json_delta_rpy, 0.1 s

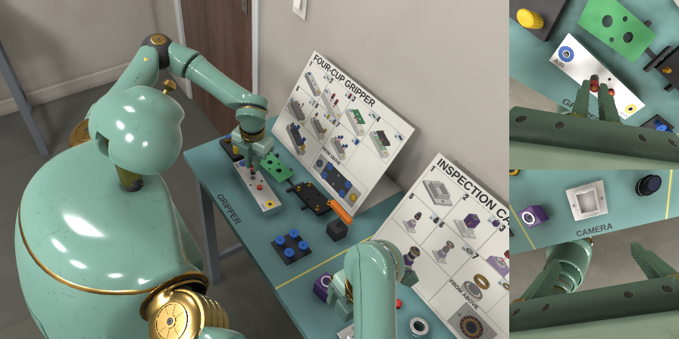R 375 -333 996, -1 0 -100, 0 -100 0, 110. L 472 215 881, 1 1 -100, 44 -90 0, 14. Base. Camera 30 -563 1828, 34 59 -73, 87 -50 0

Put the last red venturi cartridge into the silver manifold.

{"left": {"position": {"x": 0.0, "y": -0.1, "z": -0.4}, "grip": 0.00}}
